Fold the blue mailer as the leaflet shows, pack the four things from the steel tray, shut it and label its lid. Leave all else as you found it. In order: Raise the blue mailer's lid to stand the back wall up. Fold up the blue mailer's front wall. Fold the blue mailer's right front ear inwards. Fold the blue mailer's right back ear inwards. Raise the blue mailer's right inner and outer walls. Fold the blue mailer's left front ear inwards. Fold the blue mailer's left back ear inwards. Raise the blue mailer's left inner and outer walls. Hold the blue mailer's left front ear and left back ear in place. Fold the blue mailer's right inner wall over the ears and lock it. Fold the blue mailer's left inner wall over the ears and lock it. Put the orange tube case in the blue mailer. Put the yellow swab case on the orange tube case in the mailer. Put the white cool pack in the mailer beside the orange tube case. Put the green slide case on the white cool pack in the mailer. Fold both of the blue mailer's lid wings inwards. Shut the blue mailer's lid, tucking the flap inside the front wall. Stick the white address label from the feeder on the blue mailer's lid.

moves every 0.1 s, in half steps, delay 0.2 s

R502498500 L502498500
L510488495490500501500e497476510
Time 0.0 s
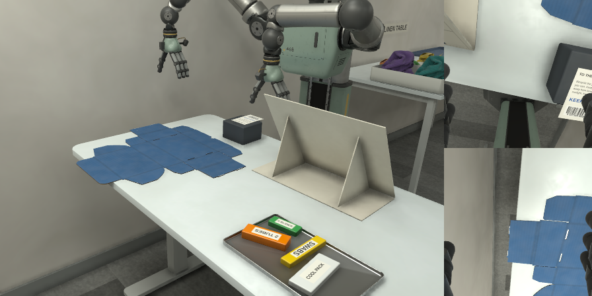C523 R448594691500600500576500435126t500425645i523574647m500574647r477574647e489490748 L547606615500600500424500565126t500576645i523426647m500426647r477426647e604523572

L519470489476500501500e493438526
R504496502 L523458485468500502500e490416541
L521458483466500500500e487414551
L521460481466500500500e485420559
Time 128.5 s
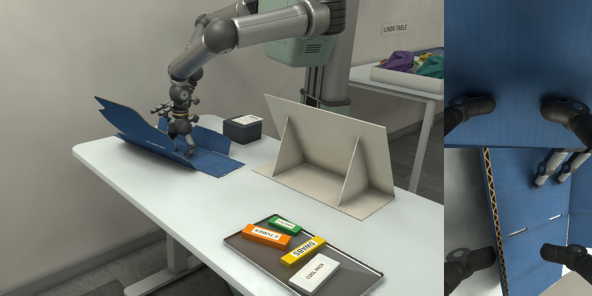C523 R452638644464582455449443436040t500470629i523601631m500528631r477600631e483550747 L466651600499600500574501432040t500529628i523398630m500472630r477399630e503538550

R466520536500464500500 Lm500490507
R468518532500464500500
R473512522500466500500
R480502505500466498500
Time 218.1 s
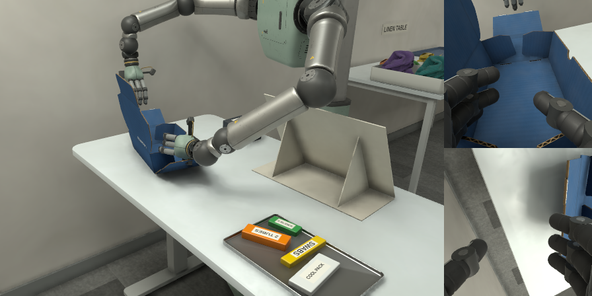C523 R415620663514595473545469416062t500459645i523539647m500539647r477539647e463526722 L465628569453521585588521543030t500522641i523475644m500475644r477457647e564562503

L510508507500500502500t500512504i500492501m500493501r500501500
L512510507500500502500t500513503i500493501m500493501r500499500
L512512505t500512502r500498500
Lt500510501i500496500m500496500r500497500
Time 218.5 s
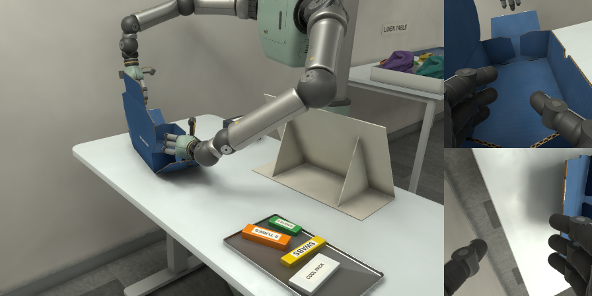C523 R415620663514595473545469416062t500459645i523539647m500539647r477539647e463526722 L466629570453521586588524542034t500522642i523470646m500471646r477463646e565563503

L508512504500500500500t500509501m500497500
Lt500509501i500498500
L508512502r500499500
Li500499500m500499500r500499500
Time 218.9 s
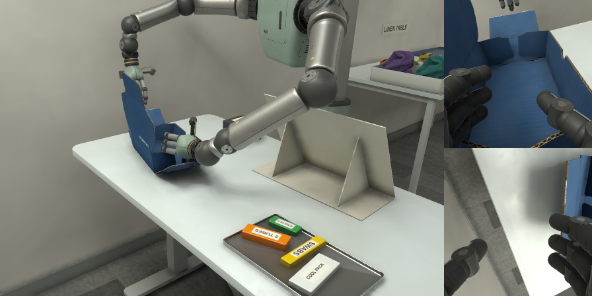C523 R415620663514595473545469416062t500459645i523539647m500539647r477539647e463526722 L467629571453521586588524542045t500529644i523465646m500466646r477461646e565563503

Lt500507501
hold
Lm500499500
Lt500496500i500513500m500512500r500501500
L504512500t500488498i500517499m500516499r500505500
L502510500t500480494i500520497m500520497r500510499
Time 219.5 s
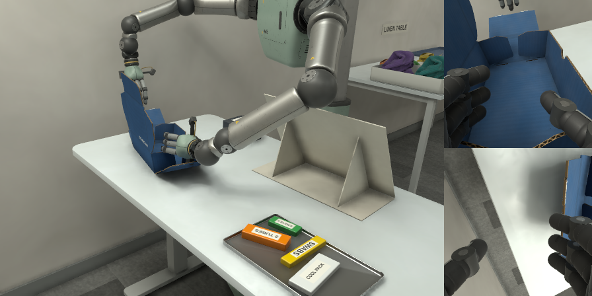C523 R415620663514595473545469416062t500459645i523539647m500539647r477539647e463526722 L467629571453521586588523542050t500532644i523464646m500464646r477460646e565563503

L500510500t500478492i500516496m500516496r500513498
L498508498t500483494i500509498m500510498r500510499
L498506498t500493499i500502500m500502500
L498506498t500502503i500496502m500496502r500501501
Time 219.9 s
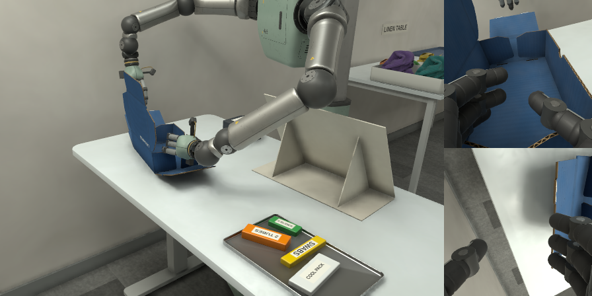C523 R415620663514595473545469416062t500459645i523539647m500539647r477539647e463526722 L467629571453521586588524542016t500516640i523483644m500483644r477467645e564563503

L498506498t500508505i500494502m500494502r500499501
L498504498t500510504i500493502m500494502r500498501
L498506498t500510503i500494501m500495501r500497501
L500506500t500508502m500496501r500497501
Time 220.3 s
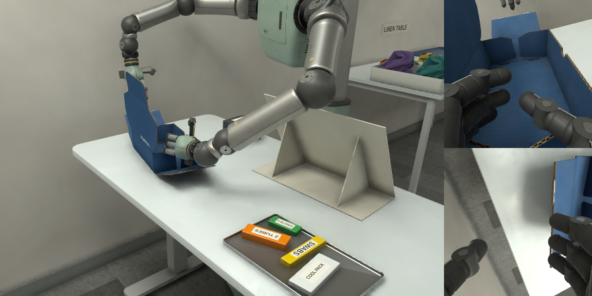C523 R415620663514595473545469416062t500459645i523539647m500539647r477539647e463526722 L466629571453521586587525542008t500510640i523485644m500484644r477472645e564563503

Lt500507502i500497501m500496501r500497501
Lt500506502i500498501
Lt500506501r500498500
Lt500505501i500498500r500498500
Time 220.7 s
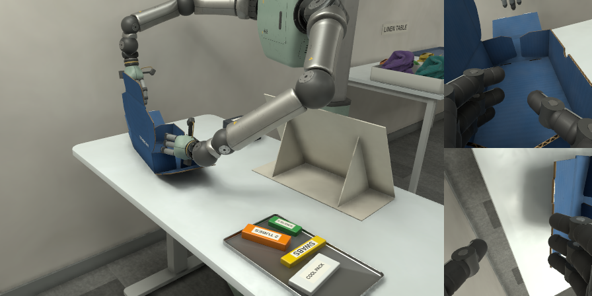C523 R415620663514595473545469416062t500459645i523539647m500539647r477539647e463526722 L465629570453521586587525542023t500519643i523478646m500478646r477469647e563563503

Lm500499500
Lt500504501
Lm500499500
Lr500499500
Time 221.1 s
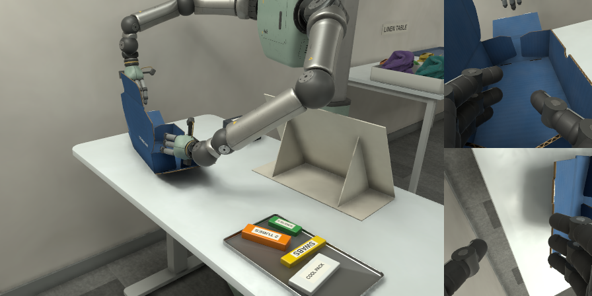C523 R415620663514595473545469416062t500459645i523539647m500539647r477539647e463526722 L465629570453521586587524542028t500522644i523476646m500477647r477467647e563563503

hold
hold
R502516506496500498500
R503534510492502496500
R503540510492502494500
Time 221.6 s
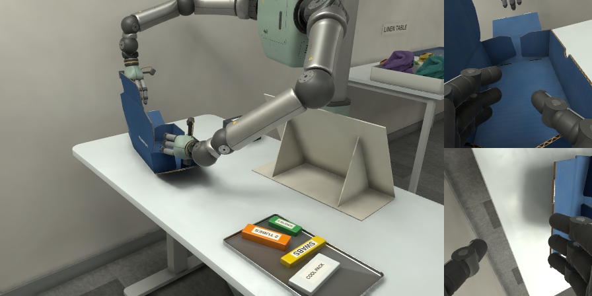C523 R415620663514595473545469416062t500459645i523539647m500539647r477539647e463526722 L465629570453521586587524542029t500523644i523475646m500476647r477466647e563563503

R500536504
R502536498496500498500
R506530494 Lt500502500
R509510487 Li500501500
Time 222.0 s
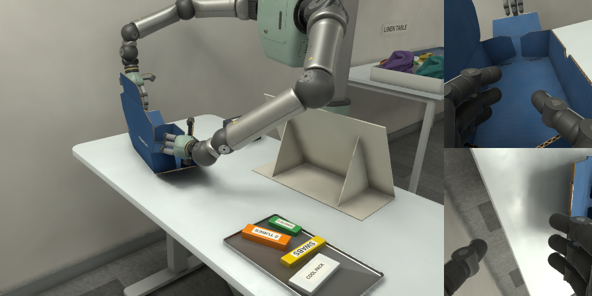C523 R415627665517593468543464417062t500459645i523539647m500539647r477539647e463531722 L465629571453521586587524542029t500523644i523475646m500476647r477466647e563563503

R513490481 Lr500501500
R515482479
R517482477498500500500
R517482475498500498500
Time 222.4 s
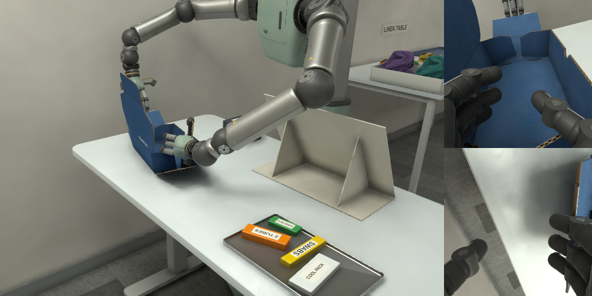C523 R416631662517593467543463418062t500459645i523539647m500539647r477539647e463533721 L465629570453521586588524542029t500523644i523476646m500476647r477466647e563563503

R515482475498500498500
R514484473
R514484473498500500500
R514486473498500498500i500501500
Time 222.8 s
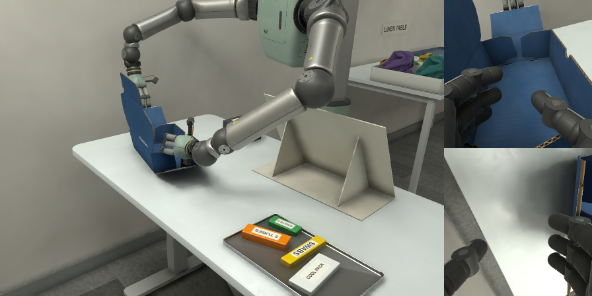C523 R419627657518592465542461418062t500459645i523538647m500539647r477538647e463532722 L465629570453521586588524542029t500523644i523476646m500476647r477466647e563563503

R513488475i500501500
R509494483500500500500i500501500m500501500
R506500492r500501499
hold
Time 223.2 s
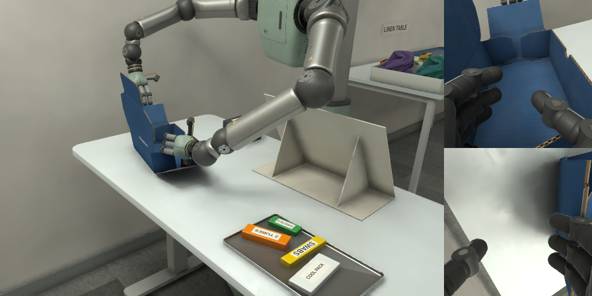C523 R422624652519591464542459419062t500459645i523539646m500539647r477539647e463531722 L465629571453521586588524542029t500523644i523476646m500476647r477466647e563563503

hold
hold
hold
R505494488i500499500r500500501
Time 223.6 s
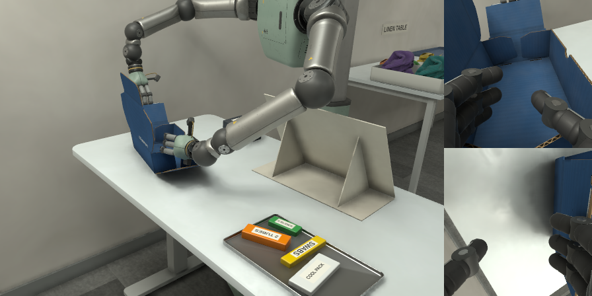C523 R422624651519591463542459419062t500459645i523540646m500539647r477539646e463531722 L465629570453521586588524542029t500523644i523476646m500476647r477466647e563563503

R511490475
R514486471 Lm500501500
R513486475
R513490477
